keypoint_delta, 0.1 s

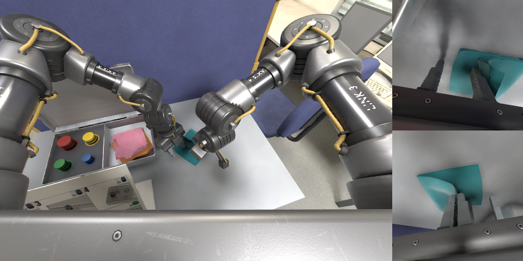R 10 529 270, -22 93 29, -64 9 -76, 3. L -79 578 286, 21 97 -12, 65 -5 76, 49. Base. Head 0 56. Camera 600, 0 83 56, 100 0 0

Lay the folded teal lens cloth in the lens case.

R500500500503500503497500496 L505500505502499502502501502 B500500500
